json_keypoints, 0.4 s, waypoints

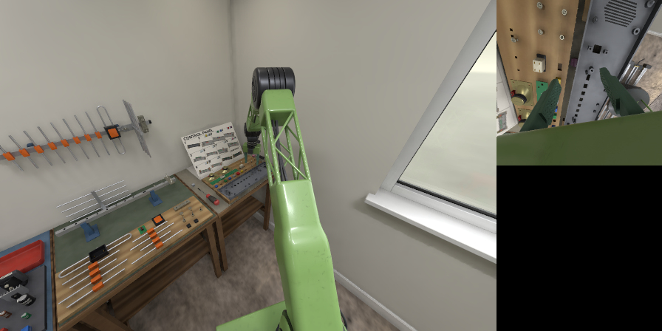R 931 -120 76, 0 0 -100, -55 -83 0, 70. Base. Camera 25 170 701, 79 -23 -56, -28 -96 0
{"arm": {"points": [931.2, -119.9, 195.5, 955.7, -82.7, 75.5, 906.2, -157.4, 75.6]}, "base": [0.0, 0.0, 0.000]}

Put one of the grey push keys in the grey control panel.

{"arm": {"points": [919.5, -104.9, 188.3, 951.9, -78.0, 68.2, 886.8, -132.2, 68.4]}, "base": [-0.1, -0.1, 0.000]}
